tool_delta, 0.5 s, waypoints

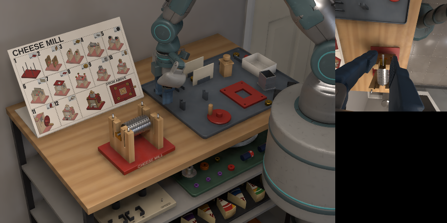R 4 986 1415, 0 100 0, 41 0 -91, 34. Base. Camera 1165, 0 59 81, 100 -1 0

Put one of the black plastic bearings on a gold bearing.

R697479523500500540500 B500500500
